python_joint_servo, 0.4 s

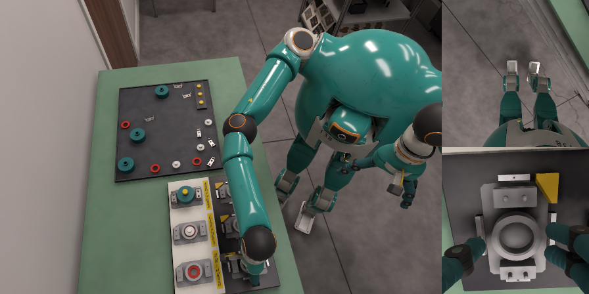R joints 90 27 -62 51 -103 92 2, 604 -92 51, -1 -1 -100, -78 -63 1, 52, tips 0 -35 145, 12 34 146, -12 34 147. L joints 109 52 -53 109 -66 109 -2, 362 85 307, 0 0 -100, 0 -100 0, 126, tips 0 75 145, 12 -74 147, -12 -74 147. Torso joints 470. Base. Camera 779 -90 916, -47 -26 -85, -49 87 1
right.servo_j([1.564, 0.473, -1.081, 0.892, -1.793, 1.607, 0.030])
right.gripper.move(0.052)
right.move_thumb(0.000, -0.035, 0.145)
right.move_index(0.012, 0.034, 0.146)
right.move_middle(-0.012, 0.034, 0.147)
left.servo_j([1.899, 0.906, -0.921, 1.900, -1.155, 1.909, -0.041])
left.gripper.move(0.126)
left.move_thumb(0.000, 0.075, 0.145)
left.move_index(0.012, -0.074, 0.147)
left.move_middle(-0.012, -0.074, 0.147)
torso.move(0.470)
base.move(0.000, 0.000, 0.000)

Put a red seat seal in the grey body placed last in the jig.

right.servo_j([1.590, 0.485, -1.072, 0.903, -1.778, 1.637, 0.035])
right.gripper.move(0.053)
right.move_thumb(0.000, -0.036, 0.145)
right.move_index(0.012, 0.035, 0.146)
